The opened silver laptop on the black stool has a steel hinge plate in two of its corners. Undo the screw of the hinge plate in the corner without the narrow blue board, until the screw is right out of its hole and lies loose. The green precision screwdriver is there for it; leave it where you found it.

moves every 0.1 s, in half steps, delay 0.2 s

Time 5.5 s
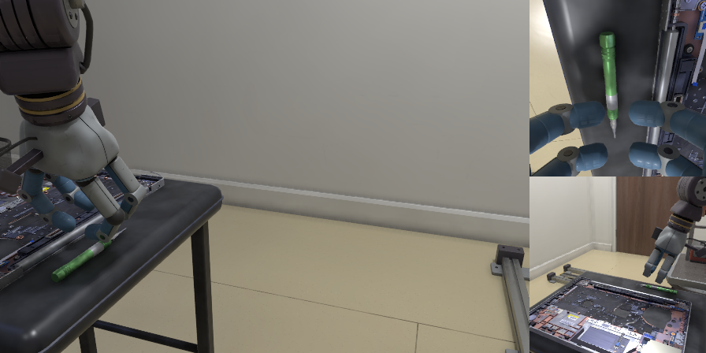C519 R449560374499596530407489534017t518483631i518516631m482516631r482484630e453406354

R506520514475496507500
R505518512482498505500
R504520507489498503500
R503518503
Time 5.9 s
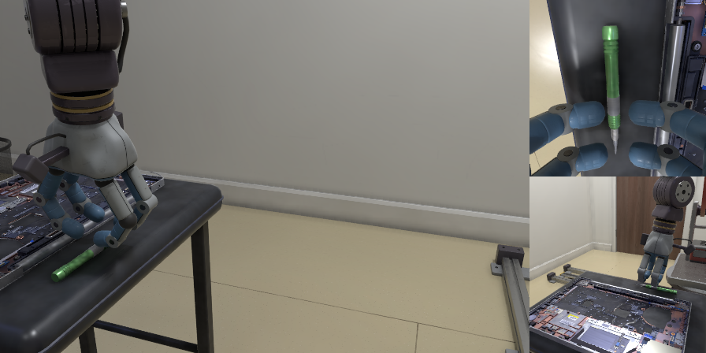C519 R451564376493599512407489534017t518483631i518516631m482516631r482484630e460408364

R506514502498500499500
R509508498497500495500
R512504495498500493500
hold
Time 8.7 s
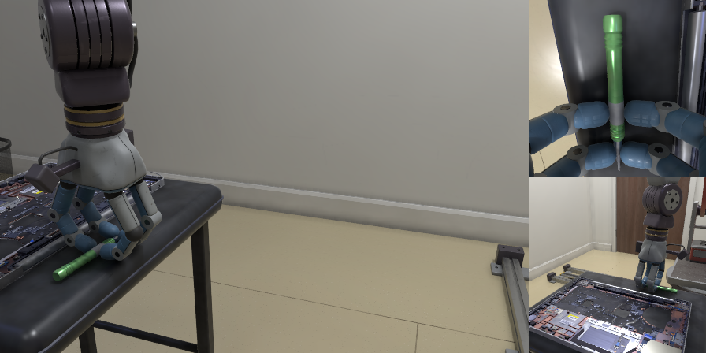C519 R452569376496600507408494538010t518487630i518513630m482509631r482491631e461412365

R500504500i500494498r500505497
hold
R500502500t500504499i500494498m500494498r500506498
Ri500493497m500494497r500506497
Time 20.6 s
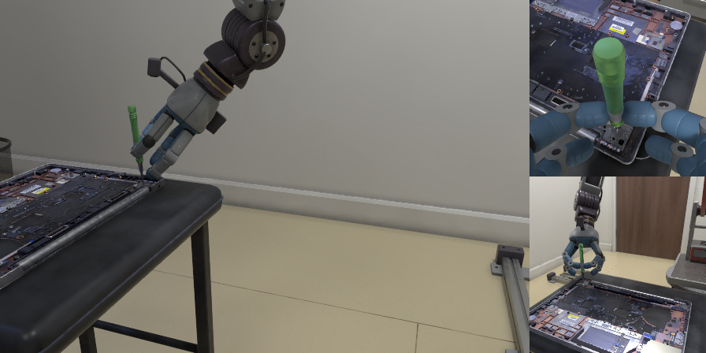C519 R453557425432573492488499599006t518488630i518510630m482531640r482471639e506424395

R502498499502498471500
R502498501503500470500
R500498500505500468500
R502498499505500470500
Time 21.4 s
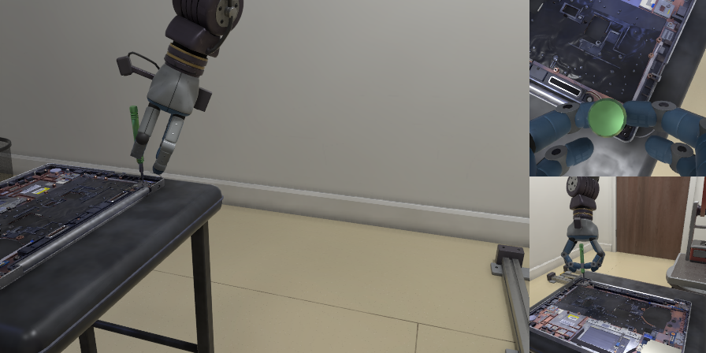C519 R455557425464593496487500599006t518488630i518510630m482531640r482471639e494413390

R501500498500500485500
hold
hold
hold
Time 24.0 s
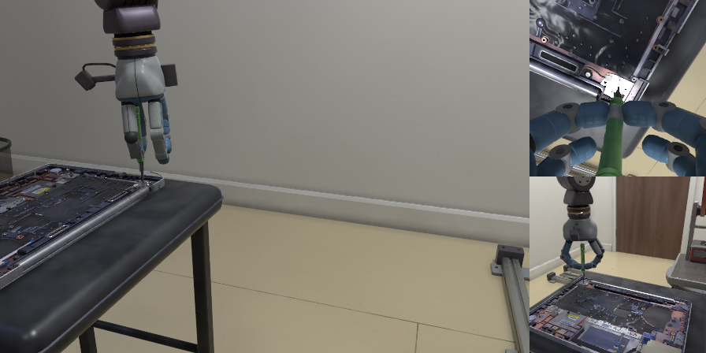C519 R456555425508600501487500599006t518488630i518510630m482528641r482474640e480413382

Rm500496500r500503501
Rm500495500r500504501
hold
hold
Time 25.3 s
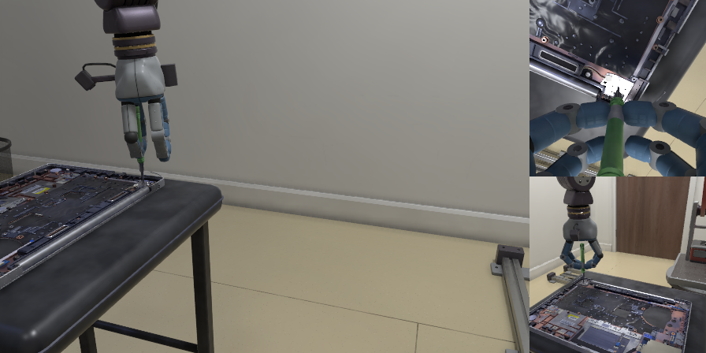C519 R456555425508600501487500599006t518489630i518511630m482512640r482489640e480413382

Rt500505497i500491495m500479483r500520483
Rt500512493i500481488m500470473r500529473
Rt500517488i500474480m500467466r500532466
Rm500469470r500531470
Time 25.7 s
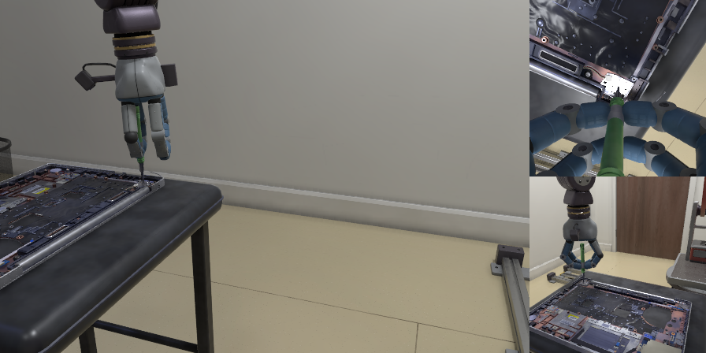C519 R456555425508600501487500599006t518489630i518511630m482505635r482495635e480413382

Rr500531471
Rm500470473r500530473
hold
hold
R502506501
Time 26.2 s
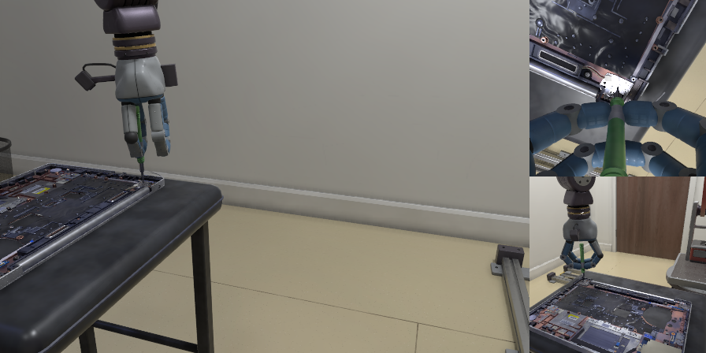C519 R456555425508600501488500599006t518489630i518511630m482505633r482496633e480413382

R500510500
R501514498
R503516497
R503516497
R503516497
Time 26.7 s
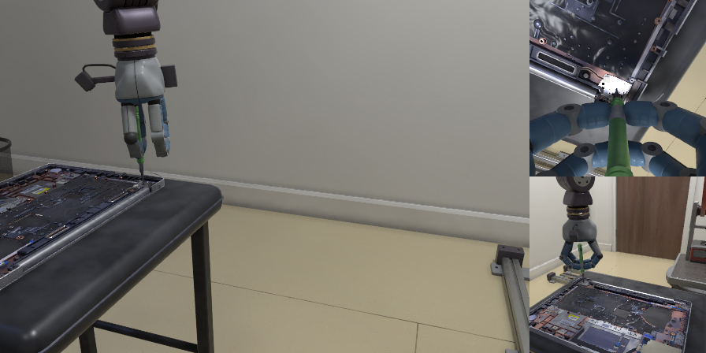C519 R456556426507600501487500599006t518489629i518511630m482505633r482496633e480414382

R504518495
hold
R506520495
hold
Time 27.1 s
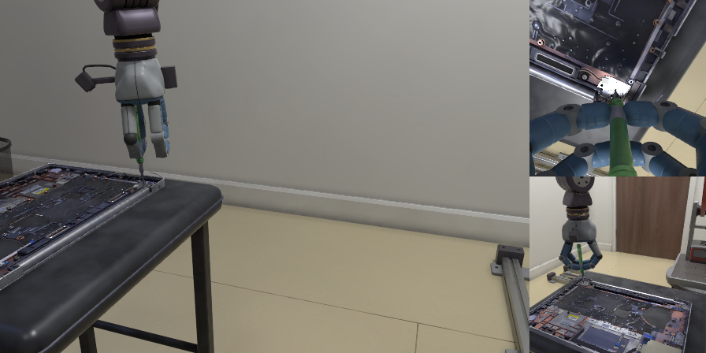C519 R456556426507600501487500599006t518489628i518511629m482505633r482496633e480414382

hold
hold
hold
R504514495
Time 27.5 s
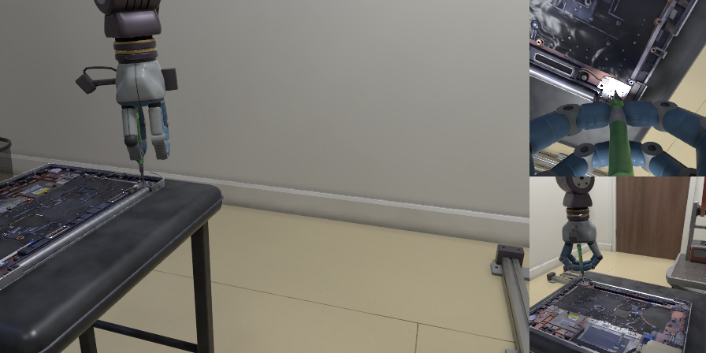C519 R456557426507600501487500599006t518489628i518511629m482505633r482496633e480415382

R504518495
R504520493
R507520492
R507520492
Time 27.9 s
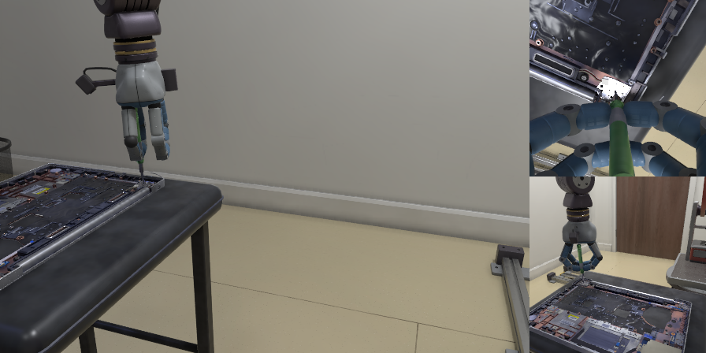C519 R456557426507600501487500599006t518489628i518511629m482505633r482496633e480415382

R506522493
R506522493
hold
hold
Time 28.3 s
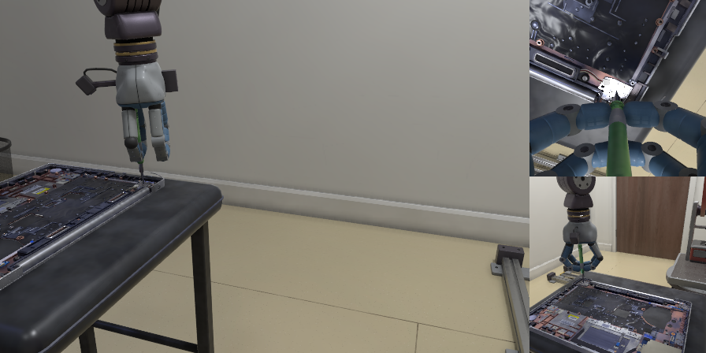C519 R456558426507600501487500599006t518489628i518511629m482505633r482496633e480416382

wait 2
R504514495
R504518495
R504520495
R504522495
R504524493
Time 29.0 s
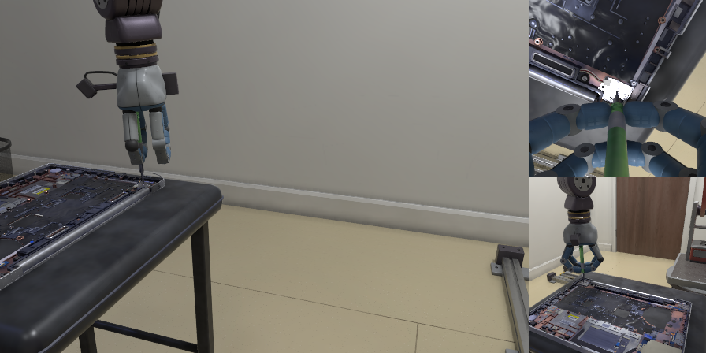C519 R456558426507600501487500599006t518489628i518511629m482505633r482496633e480416382

hold
R506522493
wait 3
Rt500513493i500478487m500474478r500526478
R506522493t500509496i500483492m500479484r500521484
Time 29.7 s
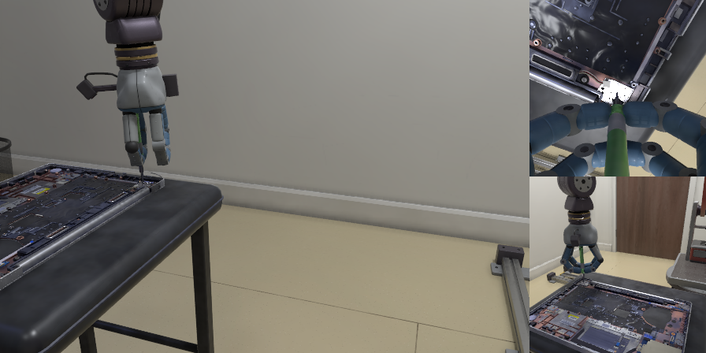C519 R456559426506600501487500599005t519489628i518511629m482505633r482496633e480417382

R506524493t500507497i500486494m500482487r500518487
R509524492t500506498i500489495m500484489r500516489
Rt500505499i500490497m500485491r500514491
Rt500504500i500492498m500487492r500513492
Rt500503500i500493498m500488492r500512493
Rr500511493
Ri500494498m500489493
Rt500502499
Rr500510494
Rt500502500
Rm500490494
Rt500506497i500488495m500483489r500516489
Rt500512493i500480488m500475481r500525481
R507524492t500517488i500474481m500469472r500531472
hold
Rr500530473
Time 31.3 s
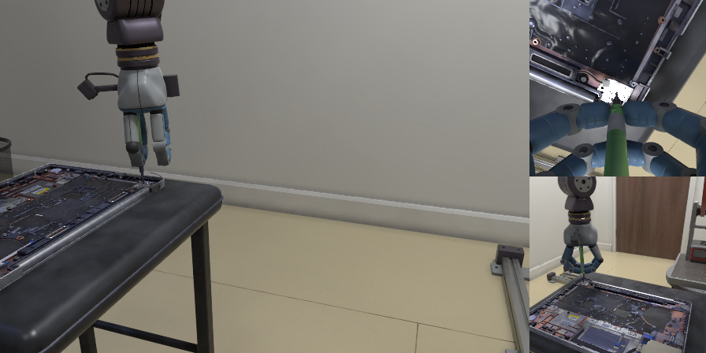C519 R456559426506600501488499599005t519490629i518511630m482505633r482496633e481417382

Rm500470473
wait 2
R507526492499490496500
R506526493499476496500
R506526495498464493500
R506526495498460493500
R506526495500460494500
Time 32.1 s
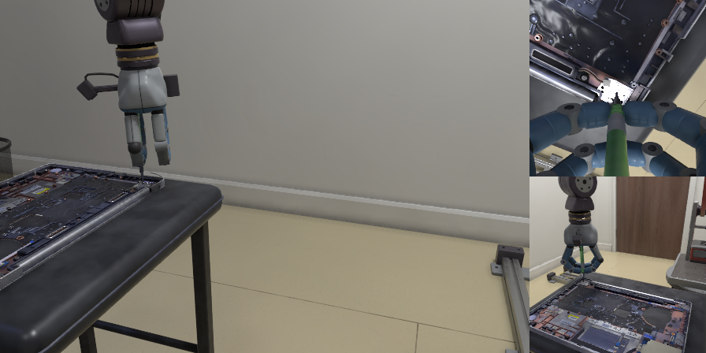C519 R456559426506600503476499597005t519490629i518511630m482505633r482496633e480417382

R504526495500460494500
R506528493499468496500
R507528492
R507528492499494496500
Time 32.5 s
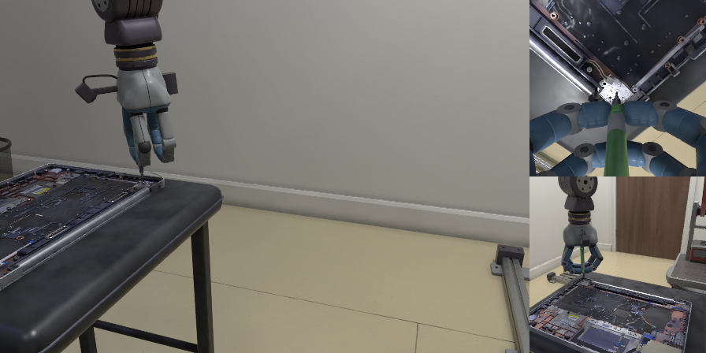C519 R456559427506600505450499587005t519490629i518511630m482505633r482496633e480416382

hold
hold
R507526492500490494500
R506526493500476494500
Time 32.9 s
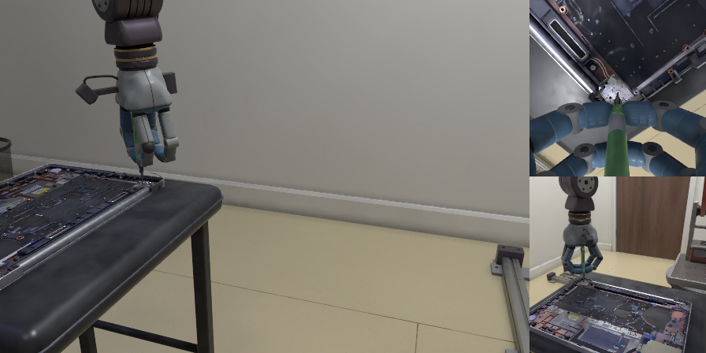C519 R456559427505600505447498585004t519490629i518510629m482505633r482496633e480416382

R506528495500464494500
R505528497500460494500
R503526497500458494500
R503528497499458496500
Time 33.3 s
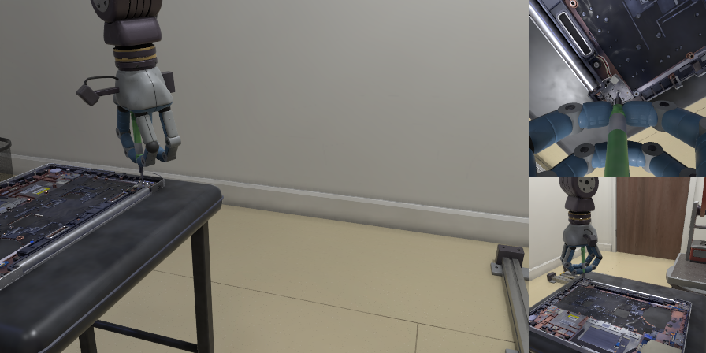C519 R455559428505600507432499573004t519490629i518511630m482505633r482496633e480416382

R506528495501468496500
R506528493502484494500
hold
hold
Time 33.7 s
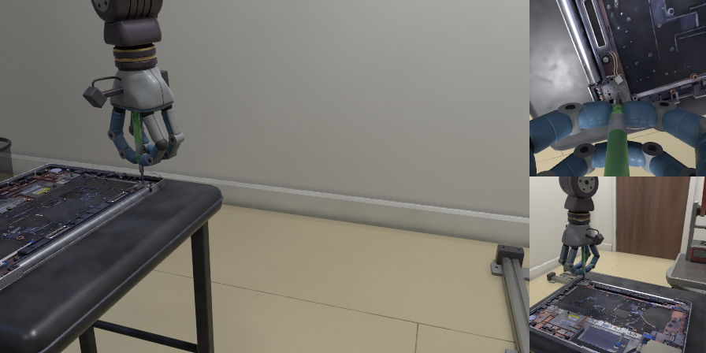C519 R454559428504600508416499555004t519490629i518511630m482505633r482496633e480416382

R508528494499496496500
R506526493501482496500
R506528495501468496500
R503528497501460496500
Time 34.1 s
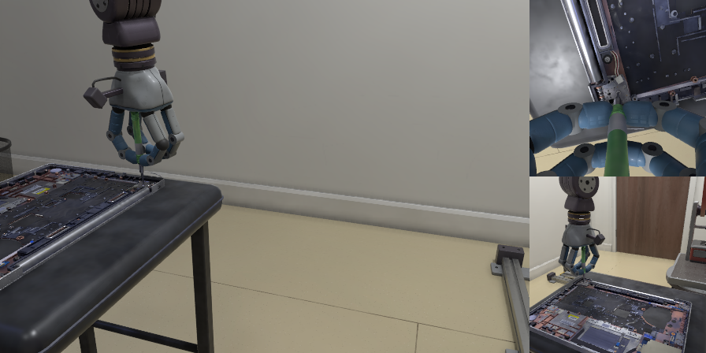C519 R454559429504600508415499552004t519490629i518511630m482505633r482496633e480416382

R501528496502458494500
R501526496502458494500
R504528495501462496500
R506528495503476497500
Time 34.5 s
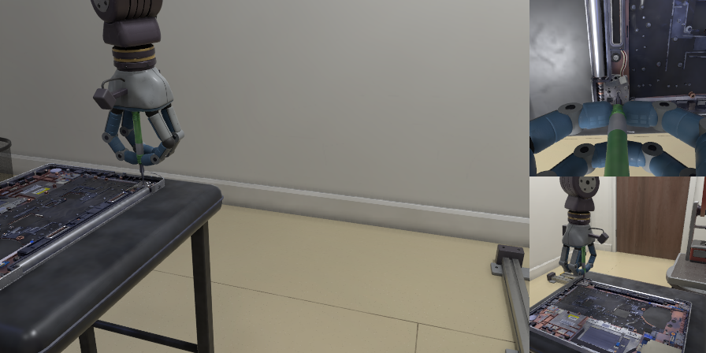C519 R453559429502599510404500526004t519490629i518511630m482505633r482496633e480416382

hold
R506528493501498496500
hold
R508528494
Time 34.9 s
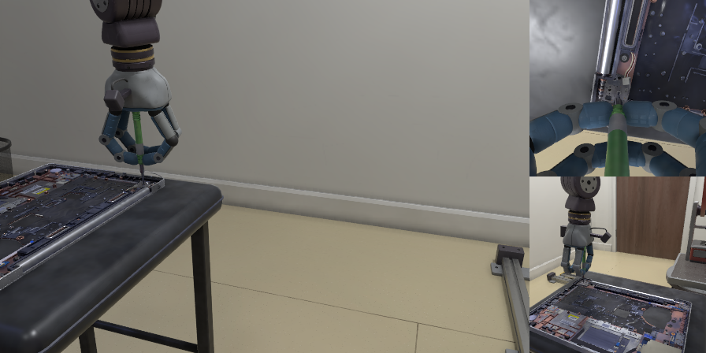C519 R453559429501599511401500513004t519490629i518511630m482505633r482496633e479416382

hold
hold
R508526494501498498500
R506524495501484498500
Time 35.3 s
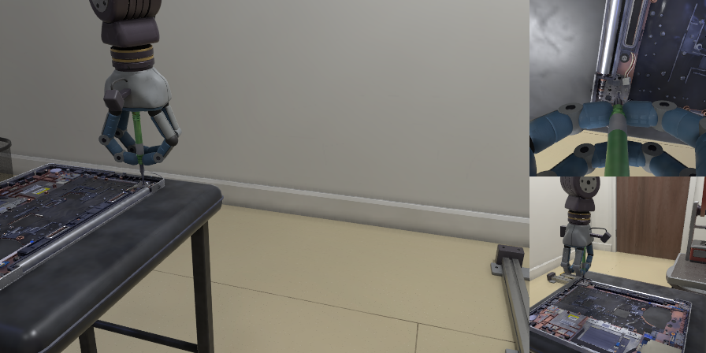C519 R453559429501599510401500513004t519490629i518511630m482505633r482496633e479416382

R504520495501470496500
R502518494503462497500
R502516494503460497500
R501516496503460497500
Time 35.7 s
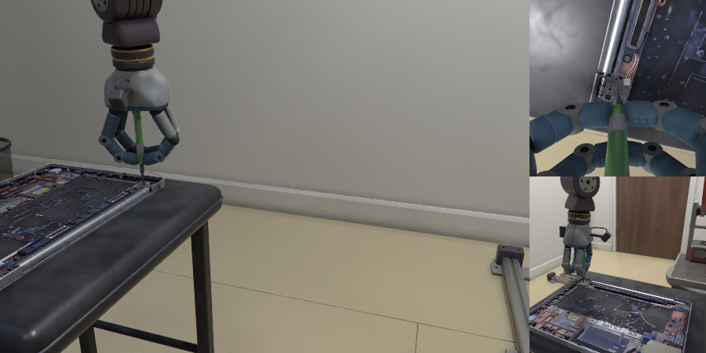C519 R452558429500599511400500498004t519491629i518511630m482505633r482496633e480415382

R499516496501462496500
R501516496501474498500
hold
hold
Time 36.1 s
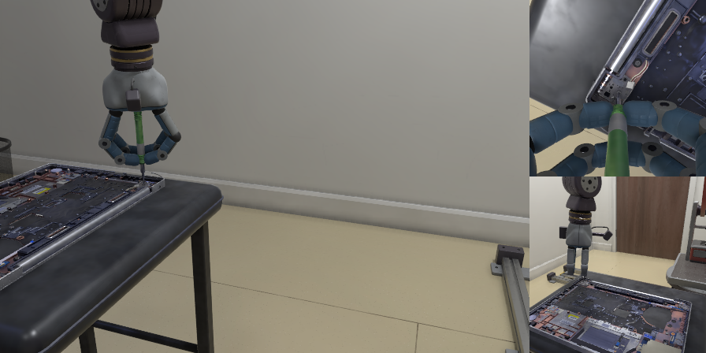C519 R451558429498599511404501471004t519490629i518511630m482505633r482496633e479415382

hold
hold
R505514497501494498500
R503512497501480498500
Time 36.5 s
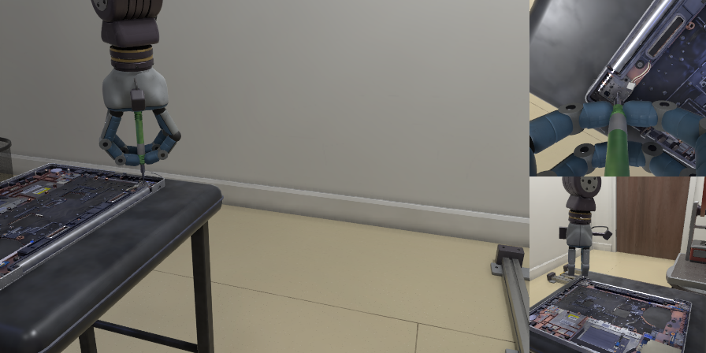C519 R451558429498599511405501469004t519491629i518511630m482505633r482496633e480415382

R501508496502468499500
R499508496502464499500
R499508496501462498500
R499506496501462498500
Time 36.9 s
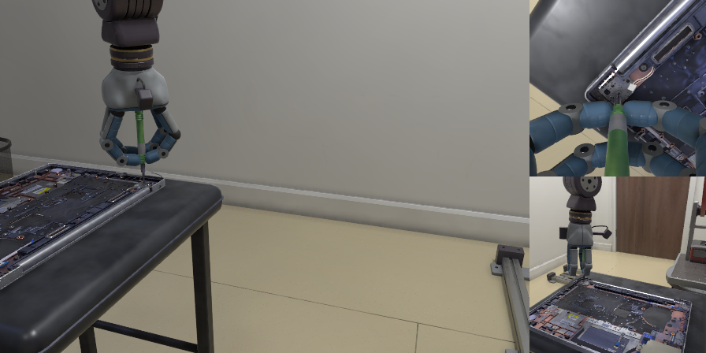C519 R450558429496599511413502451004t519491630i518511630m482505633r482496633e480414382

R499506496501464498500
R499506496501464498500
R499506496501462498500
R499506496500462500500
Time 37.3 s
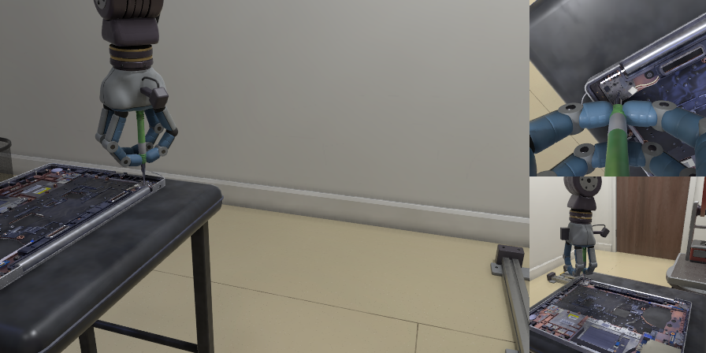C519 R449558428494599510429503430004t519490630i518511630m482505633r482496633e480414382

R499506496500464500500
R500506494502464499500
R500504494502464499500
R499504496500464500500
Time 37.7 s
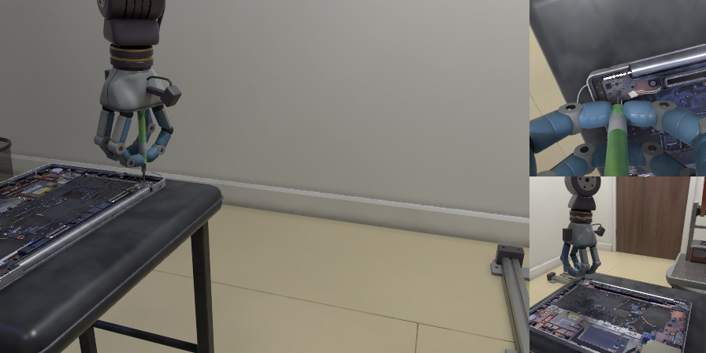C519 R449558427492599509451504413004t519490630i518511630m482505633r482496633e480414382

R499506496500462500500
R499504496500462500500
R500504494500464500500
R499506496500464500500
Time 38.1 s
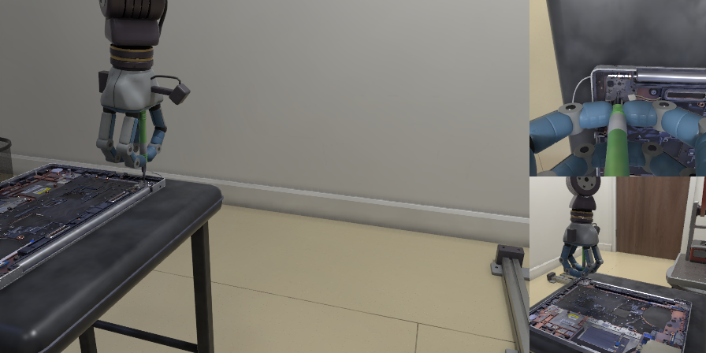C519 R448558426490599507476504403004t519490630i518511630m482505633r482496633e480414382

R499504496500464500500
R500504494502464501500
R501504496502470501500
R501504498500484500500
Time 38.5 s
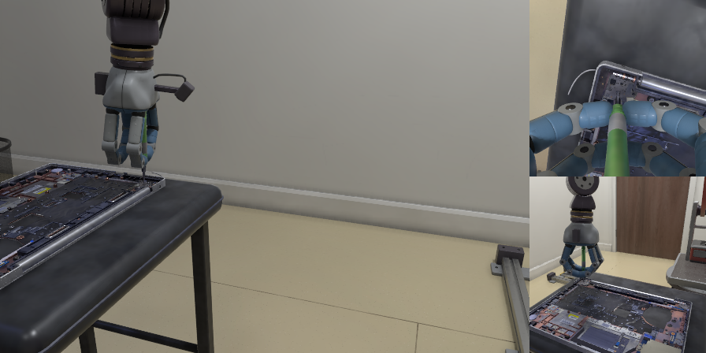C519 R448558425489599504502505400004t519490630i518510630m482505633r482496633e481414383

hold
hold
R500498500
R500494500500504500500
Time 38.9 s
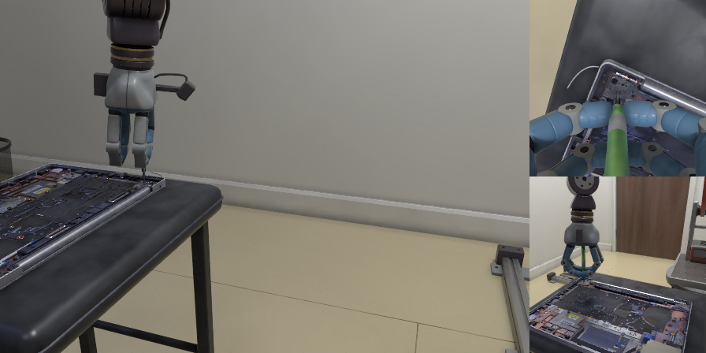C519 R448558424489599504509505401004t519490630i518510630m482505633r482496633e481414383

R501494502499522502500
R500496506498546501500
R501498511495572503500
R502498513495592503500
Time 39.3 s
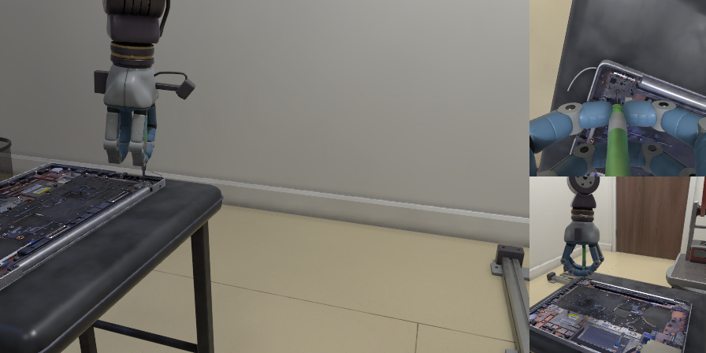C519 R448557425489599505492504400004t519490630i518510630m482505633r482496633e481413383

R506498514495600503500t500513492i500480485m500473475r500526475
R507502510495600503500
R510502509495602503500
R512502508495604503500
